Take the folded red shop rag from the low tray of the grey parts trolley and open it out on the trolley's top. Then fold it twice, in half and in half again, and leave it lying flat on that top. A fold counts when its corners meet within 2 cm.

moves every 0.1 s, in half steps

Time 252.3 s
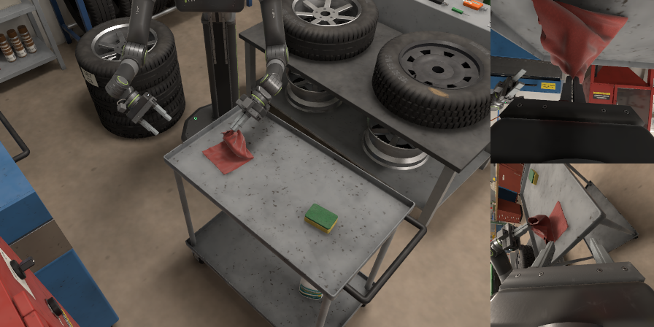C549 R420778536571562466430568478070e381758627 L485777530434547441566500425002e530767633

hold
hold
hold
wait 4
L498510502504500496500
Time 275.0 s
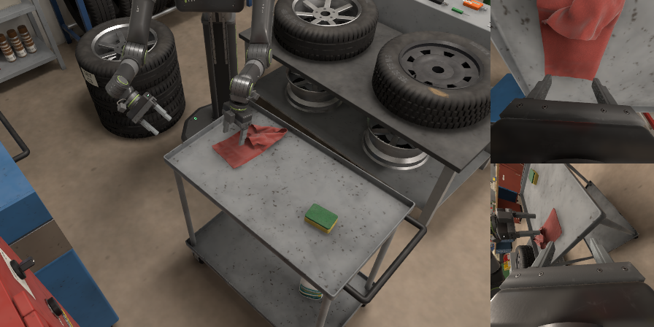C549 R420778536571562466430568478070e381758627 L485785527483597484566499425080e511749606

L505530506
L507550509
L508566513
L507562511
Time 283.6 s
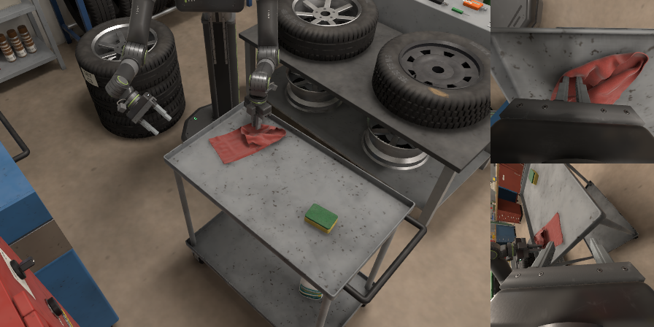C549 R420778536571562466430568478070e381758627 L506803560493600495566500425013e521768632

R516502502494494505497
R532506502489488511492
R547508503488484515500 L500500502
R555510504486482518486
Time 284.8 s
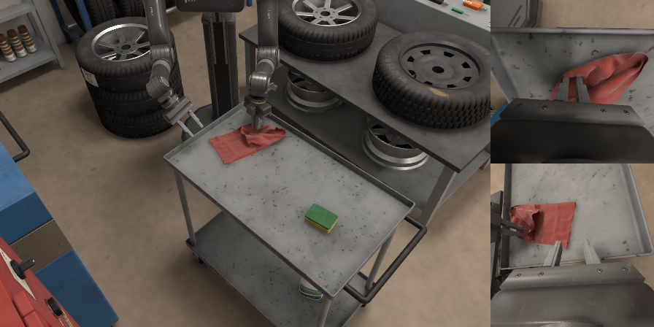C549 R452785536558576470431526433040e411758624 L506803560493600495566500425013e521768632

R557512502482480518500
R557510502482480520495
R557514502484480520500
R555518502484482518500
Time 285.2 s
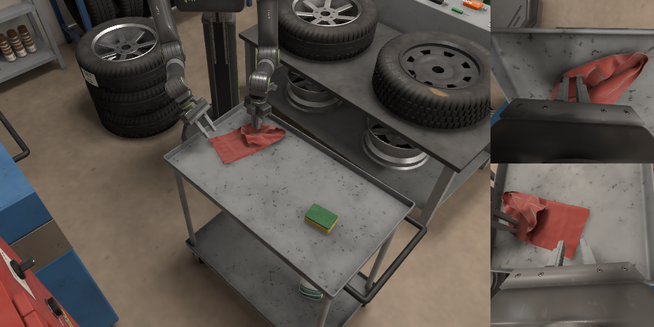C549 R465789536551580469440507420030e423756625 L507803560493600495566500425013e521768632

R545530505489488511500
R531540507
R517540504
R511534505
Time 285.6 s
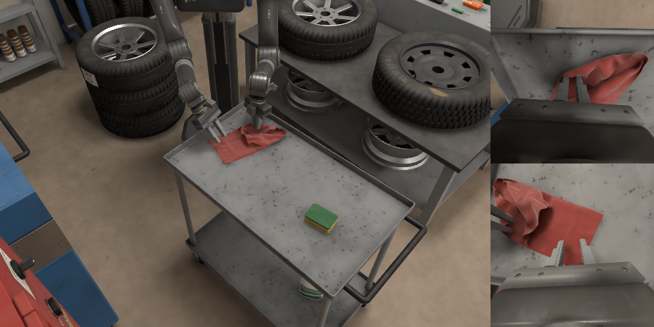C549 R473797536549581468445500417030e428755626 L507803560493600495566500425013e521768632

R506528503
R502520504
R498508502
hold
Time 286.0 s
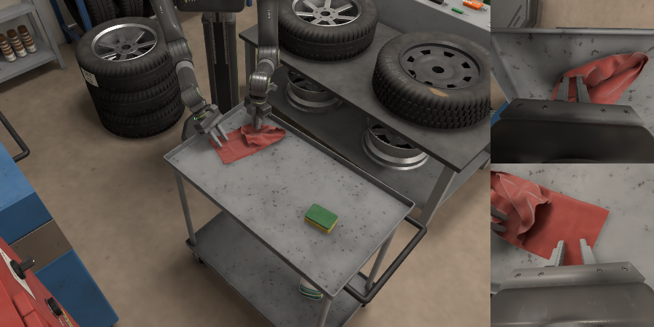C549 R474802537549581468445500417030e428755626 L507803560493600495566500425013e521768632

hold
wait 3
R496498502
hold
hold
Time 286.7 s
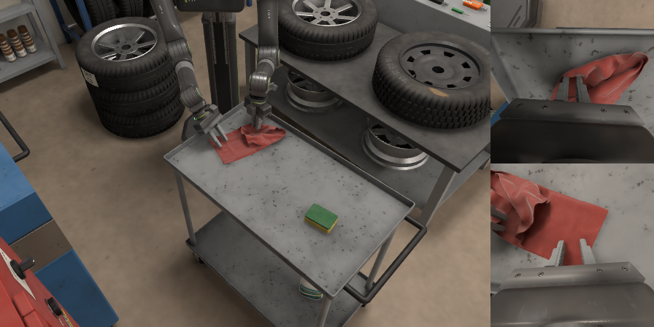C549 R474802536549581468444500417030e428755626 L507803560493600495566500425013e521768632

hold
R498498504
R498500504
R498502504498498500500
R498504504
R498504500
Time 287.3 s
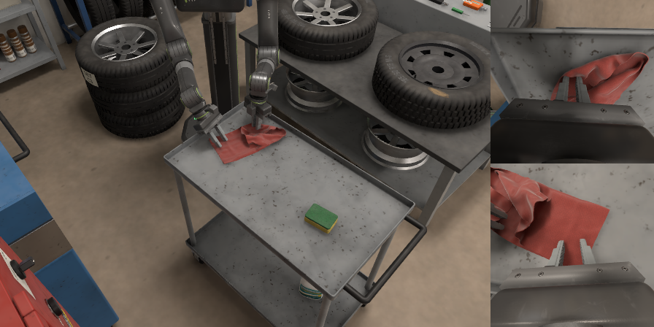C549 R474803537549581467445499416030e428755626 L507803560493600495566500425013e521768632

R496502496
R493502491500498500500
R492504487500496500500
R490502485500496500500
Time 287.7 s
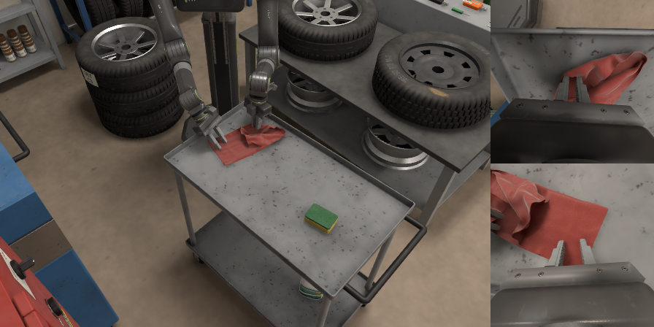C549 R473803534550581468447500415030e427754623 L507803560493600495566500425013e521768632

R488502485500496500500
R490502483500494500500
R490502485
R488504483500496502500
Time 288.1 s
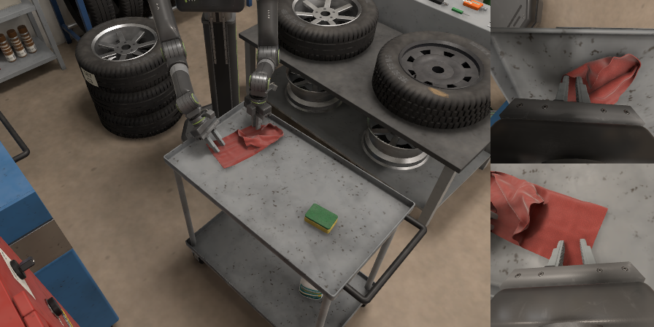C549 R472803531551580470449500414030e424750618 L506803560493600495566500425013e521768632

R488502485500496502500
R488502485500496500500
R490504485500496500500
R491504487500496500500
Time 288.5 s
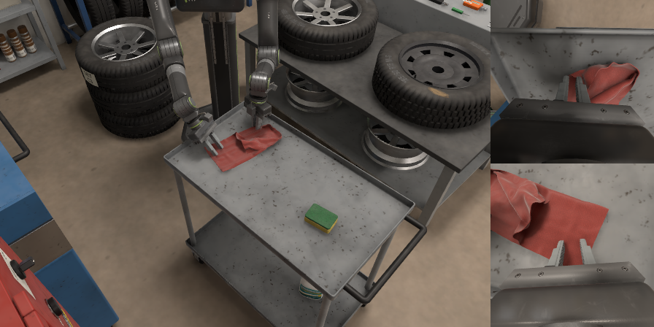C549 R470803527552580472453500412030e422745612 L506803560493600495566500425013e521768632

R491502491
R491502495500498502500
hold
hold
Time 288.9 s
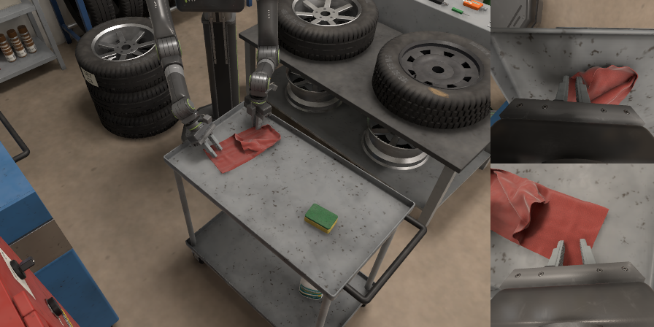C549 R469803524553581473454500411030e421741609 L507803560493600495566500425013e521768632

hold
L503498506
L509498511
L514500517
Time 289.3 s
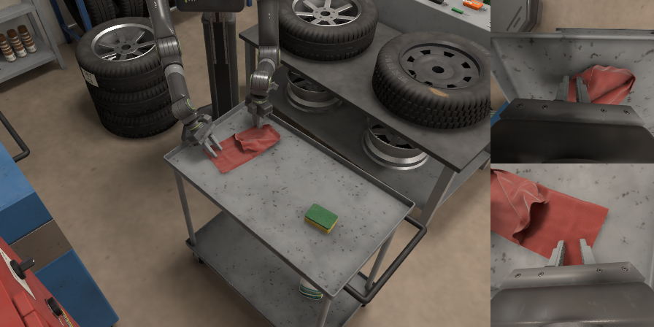C549 R469803524553581473454500411030e421741609 L508803561493600494566500425013e522768633

L516500518
L518500518
L518500518
R496504504 L518500518
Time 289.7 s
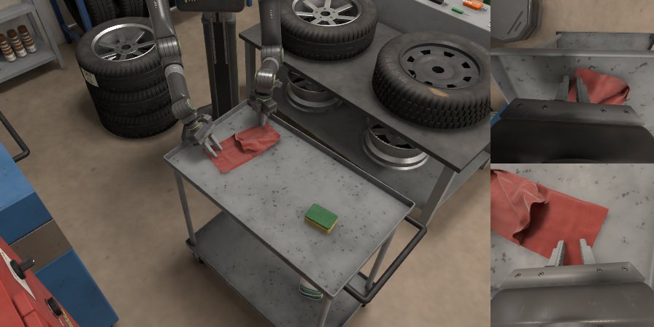C549 R469803524552581472454500411030e421741609 L512803565493600494566500425013e525770637

L516500520
L516500520
R496502504 L514500519
L512498515
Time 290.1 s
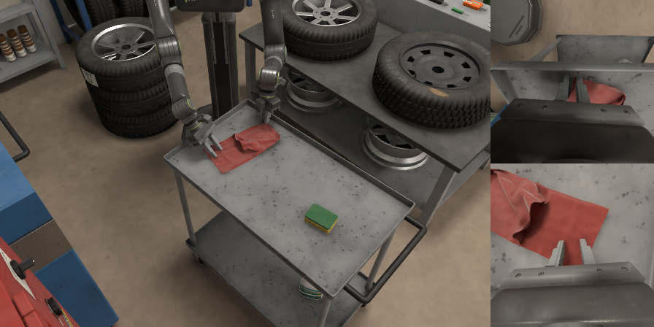C549 R469803524552581472454500411030e421741609 L516803568493600494566500425013e529771641

L509498513
L505488508
L500474502500500500505
L495462494
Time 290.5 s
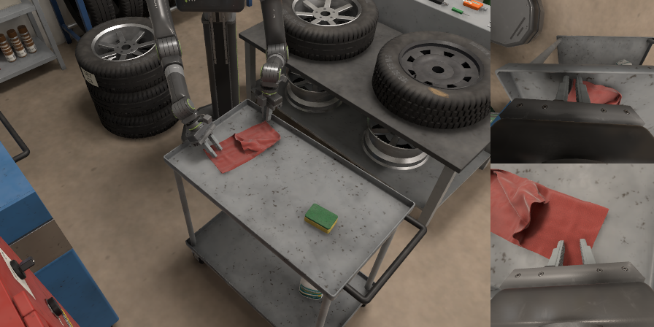C549 R469803524552581472454500411030e421741609 L517801570493600494566500425013e531771641

L488454485496500502524
L478452468493500507500
L471454455491498509523
L471458453491498509500
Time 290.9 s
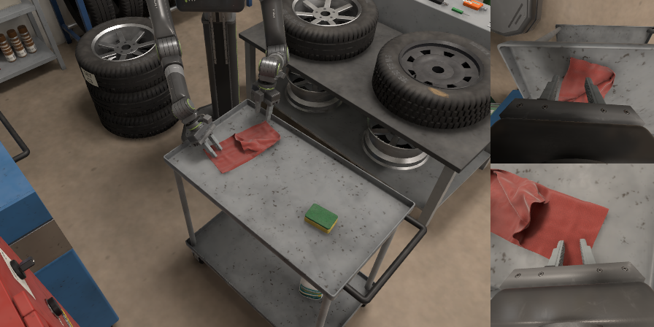C549 R469803524552581472454500411030e421741609 L513790563489599490566500425050e531768634

L476466462493500509500
L488480479
L495494494498500502500
hold
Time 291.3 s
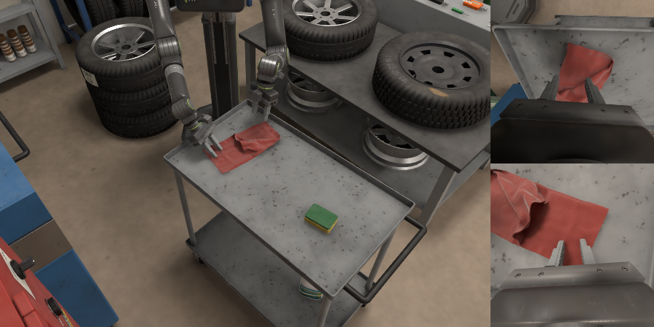C549 R469803524552581472454500411030e421741609 L510786558484598487566500425050e530765629

hold
L498498502
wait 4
L487500487500500500495
L477500470502500498487
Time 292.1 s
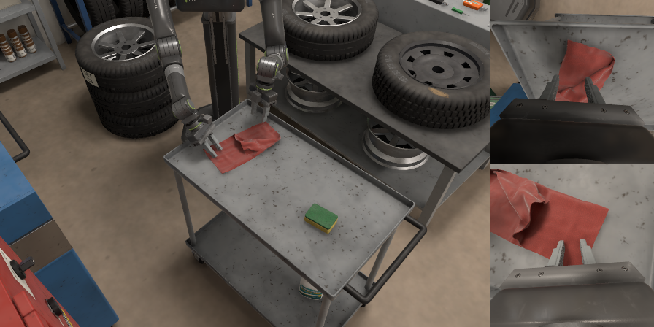C549 R469803524552581472454499411030e421741609 L508786555484598487567501425050e529765628

L467498455504500498500
L462500450504500500479
L462500446504502500500
L460500444504502498492
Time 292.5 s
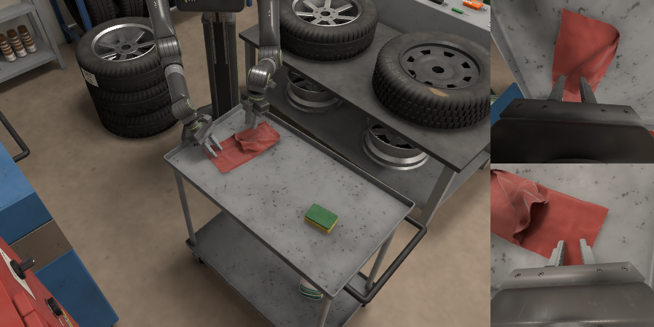C549 R469803524552581472454500411030e421741609 L500787544485599491566503425023e522759618

L459500442
L459500442502500500493
L460500444504500500500
L462504448504500500500
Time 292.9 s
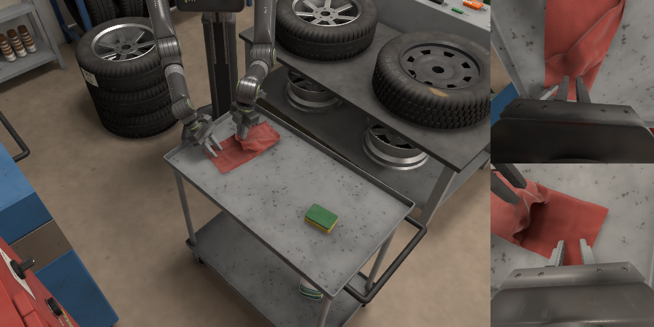C549 R469803524552581472454500411030e421741609 L491788530486599494566505425014e515749606

L465514458
L469524471
L480532484
L489534493
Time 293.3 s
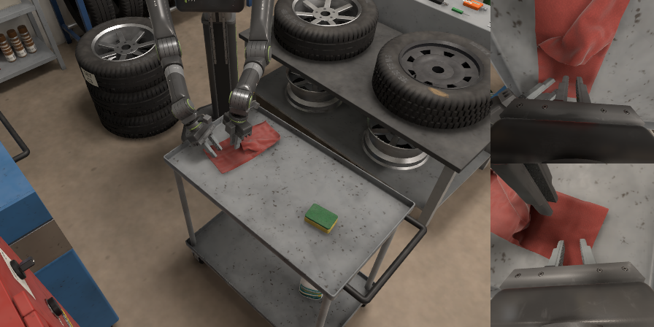C549 R469803524552581472454500411030e421741609 L486794524486599495566505425014e510741599

L496534498
L498532500
L500526502
L500518504
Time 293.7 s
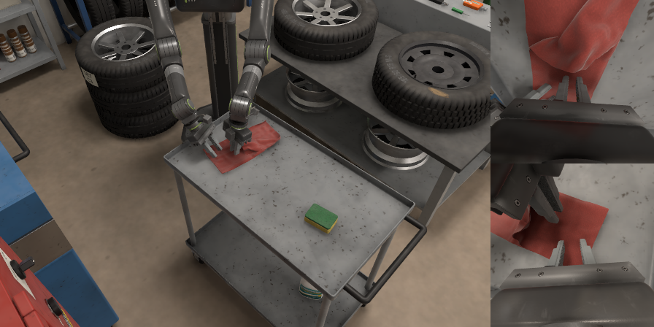C549 R469803524552581472454500411030e421741609 L485801524486599495566505425014e509740599

L505510509
L510502517
L517498524
L521498526
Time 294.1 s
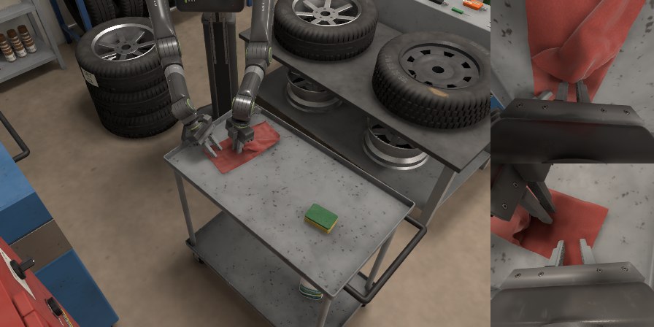C549 R469803524552581472454500411030e421741609 L488802527486599494566505425014e511744602

L521500528
L521500530
L521500530500500498497
L519498530502500496500
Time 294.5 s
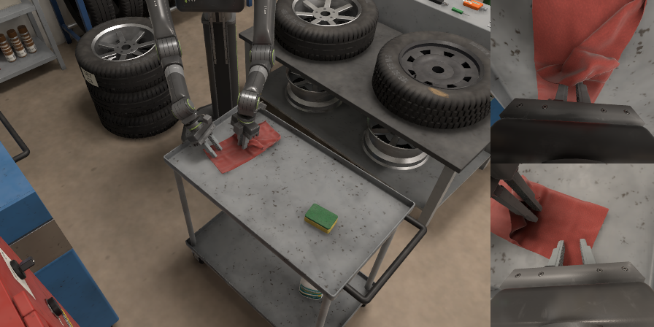C549 R469803524552581472454500411030e421741609 L493802533487599494566504425014e514751608

L517498530502500496500
L517500530500500496500
L518500532499500494500
L517498530
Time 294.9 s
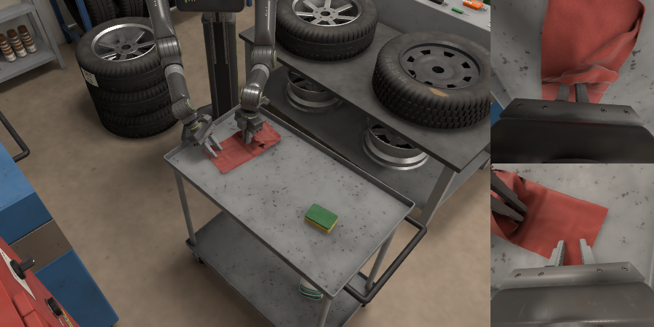C549 R469803524552581472454500411030e421741609 L497802540490599494566502425011e516757614

L517498530500500496500
L517500530502500496503
R497504506 L513500525502500496503
L510498519500500496503
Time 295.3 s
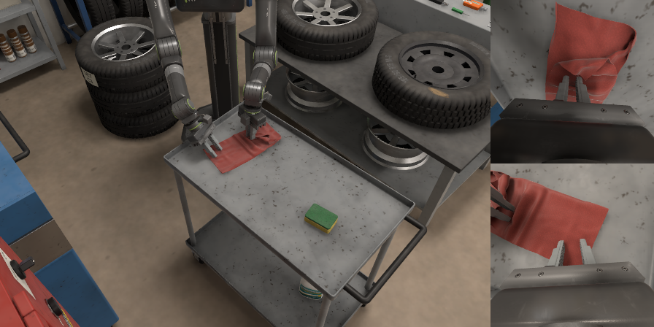C549 R469803524552581472454499411030e421741609 L501802545493600494566500425014e517760619

hold
R497502506 L500498504
hold
R497504506
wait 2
L503500508
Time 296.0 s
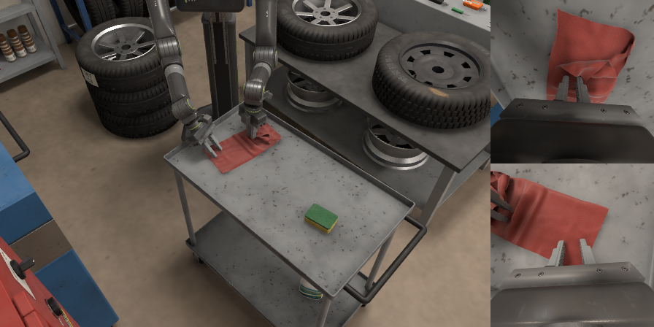C549 R469803524552580472454499411030e421742609 L501802546494600494566499425014e517761621

L508500515
L512500519500500500497
L514498521500500500509
L515500523
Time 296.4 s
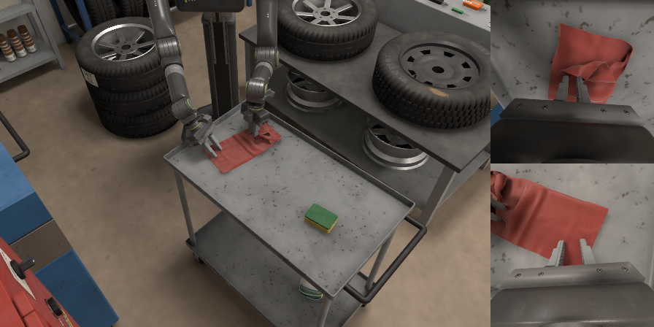C549 R469803524553580472454499411030e421742609 L504802549494600494566499425014e519763624

L517500524
L517500524
L517500524
L517500522
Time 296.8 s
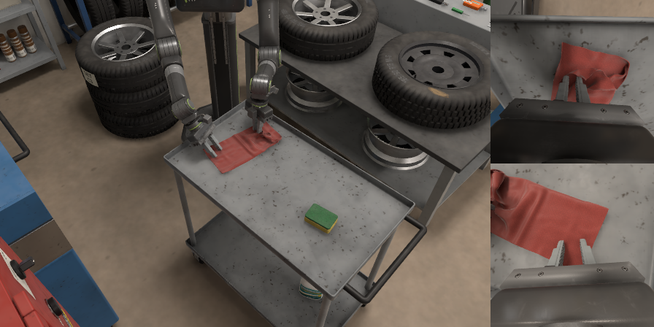C549 R469803524553580472454499411030e421741609 L508802555494600494566499425013e522766628

L517500522
L517498522
L516498520
L514500517
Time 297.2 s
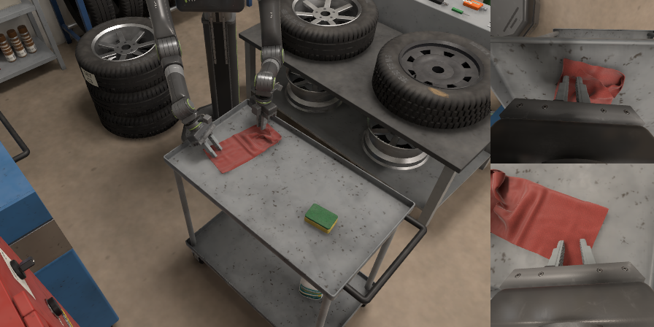C549 R469803524553580472454499411030e421741609 L512802559494600494566499425013e526768632

L510500515
hold
L500498504
hold
hold
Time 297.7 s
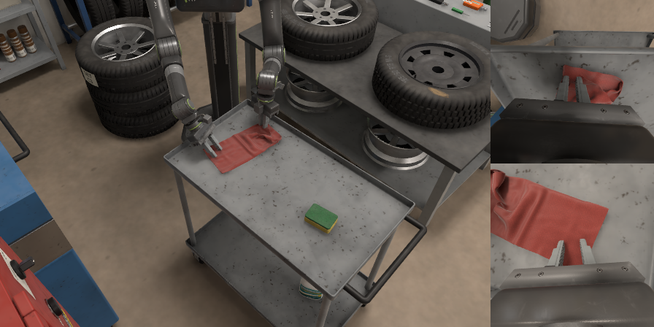C549 R469803524552580472454499411030e421741609 L514803561494600494566500425013e527768634

L498486500
L498470500500500500503
L498458502500500500503
L500456500500502500507
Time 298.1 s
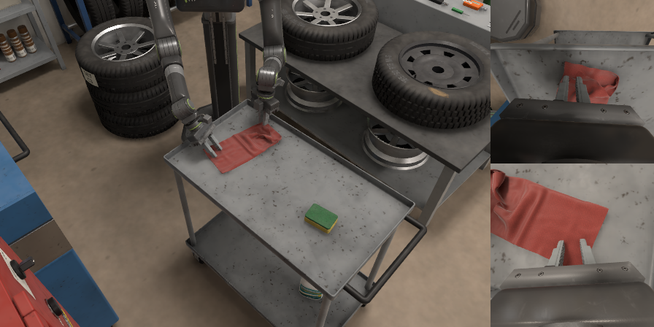C549 R469803524552580472454499411030e421741609 L514797561494600494566500425016e528768632

L499468490502514498500
L500482482502526496506
L500492480502532496500
L500498480502534498505
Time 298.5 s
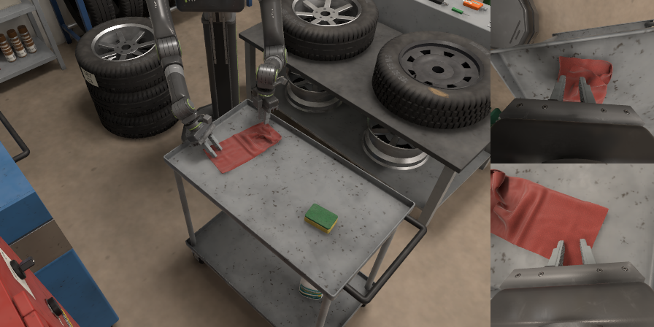C549 R469803524552580472454499411030e421741609 L514793558495600495555499417026e528765627

L500498478502532498500
L500498478500532496506
L502498480500532496500
R497502506 L500498480502532496505
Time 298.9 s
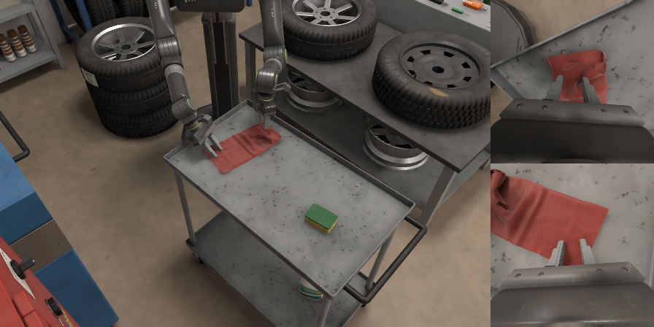C549 R469803524552580472454499411030e421741609 L514793552496600498529499404037e528762622

L500498480502532496500
L500498480500532496505
L502498480500532498500
L500498480502530498503
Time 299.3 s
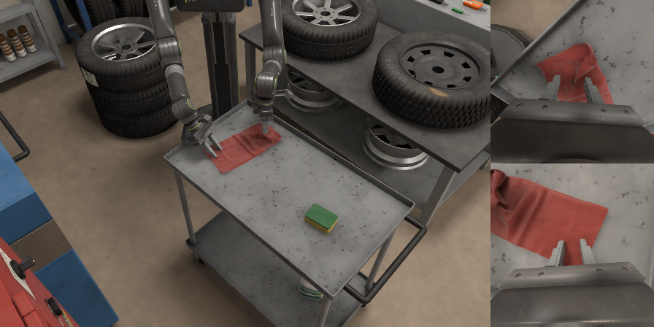C549 R469803524552581472454499411030e421742609 L515793547498600499504499400047e527759617

L500498484502526496500
L499498488500520498500
L499498494500510498500
hold
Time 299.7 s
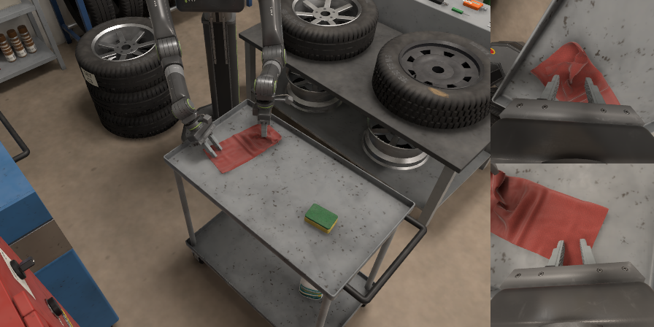C549 R469803524552581472454499411030e421742609 L515793544500600500489500401050e526756614

hold
L498510502
L496522502
L496530504
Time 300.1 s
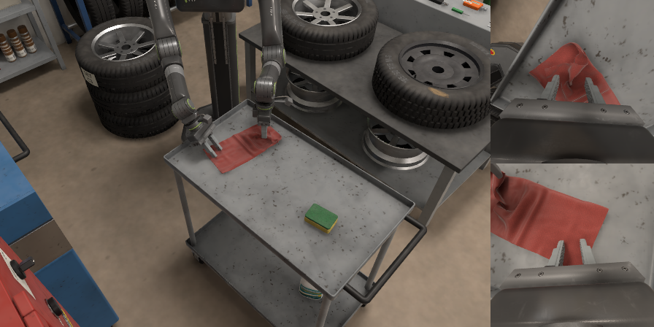C549 R469803524552581472454499411030e421742609 L515795544501600501489501401050e525757615

L498532504
L498528502
L498518502
L498512502
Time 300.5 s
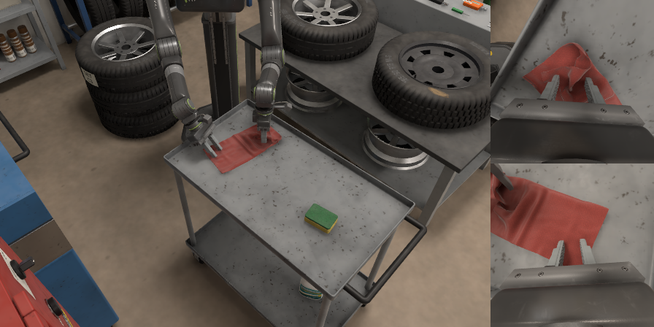C549 R469803524552581472454499411030e421742609 L515802544501600501489501401050e525758616

L498510502
hold
hold
hold
L498500502
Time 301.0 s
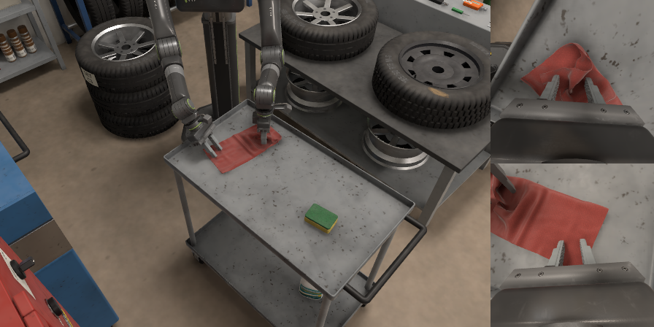C549 R469803524552581472454499411030e421742609 L515803545501600500489501401050e524758616

hold
hold
L500500500
hold
